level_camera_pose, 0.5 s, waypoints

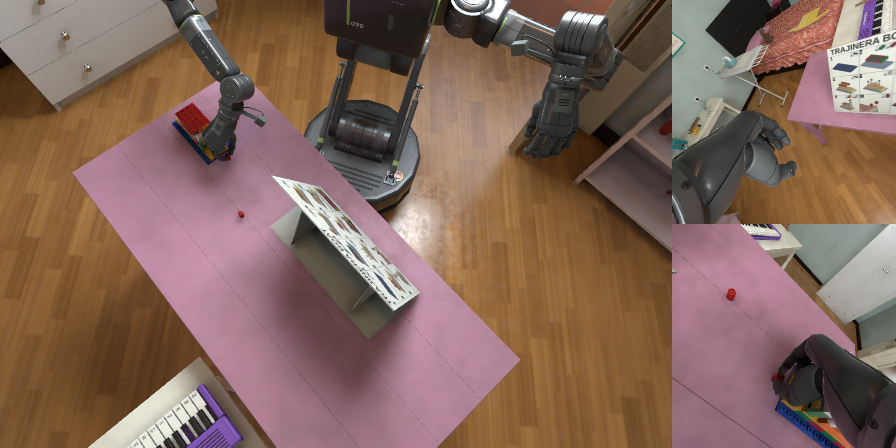R -293 1188 685, 0 100 1, -66 0 -75, 3, tips 15 33 124, 16 60 125, 7 44 69, -10 40 61, -21 40 56. L 430 815 512, 0 100 0, 8 0 100, 26, tips 15 -26 124, 21 -67 126, 4 -67 125, -12 -68 122, -28 -70 109. Base. Camera 1223, 2 93 37, 100 -3 0
R427797421500600501434500425003t500500500i500500500m500500500r500500500l500500500 L608704378500600500508500600026t500500500i500500500m500500500r500500500l500500500 B500500500

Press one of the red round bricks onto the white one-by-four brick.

R427790421500600501434500425000t501507498i501493498m500500496r500501497l500501497 Lr500499500
